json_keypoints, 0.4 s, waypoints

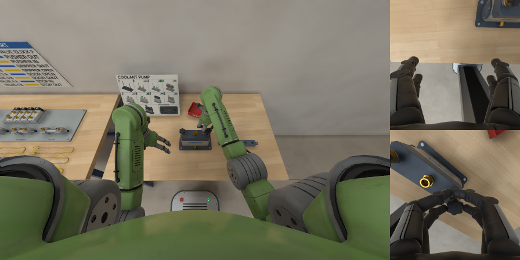R 487 -68 193, 0 0 -100, 64 -77 0, 0, tips 19 -11 141, 18 4 140, -18 23 146, -18 -24 146. L 335 200 260, 1 0 -100, 0 -100 0, 126, tips 18 74 147, 18 -74 147, -18 -74 147, -18 74 147. Base. Head 0 60. Camera 100 1 840, 50 0 -87, 0 -100 0
{"right": {"points": [486.5, -68.0, 313.4, 480.5, -59.9, 193.4, 493.3, -75.3, 193.4], "thumb": [18.5, -10.6, 141.4], "index": [18.4, 3.7, 139.6], "middle": [-18.4, 22.6, 145.7], "ring": [-18.4, -23.8, 146.2]}, "left": {"points": [333.7, 199.7, 380.3, 334.5, 126.6, 260.3, 334.6, 272.7, 260.3], "thumb": [18.4, 74.0, 146.6], "index": [18.4, -74.1, 146.5], "middle": [-18.4, -74.1, 146.5], "ring": [-18.4, 74.1, 146.5]}, "base": [0.0, 0.0, 0.000], "head": [-0.001, 1.046]}

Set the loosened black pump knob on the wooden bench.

{"right": {"points": [478.9, -62.4, 315.9, 469.6, -58.7, 195.9, 488.5, -65.3, 195.9], "thumb": [18.5, -6.7, 140.4], "index": [18.4, -0.3, 137.4], "middle": [-18.4, -3.3, 135.7], "ring": [-18.4, 3.3, 135.1]}, "left": {"points": [332.8, 199.3, 380.1, 333.5, 126.3, 260.1, 333.6, 272.4, 260.1]}, "base": [0.0, -0.1, 0.000], "head": [0.000, 1.044]}
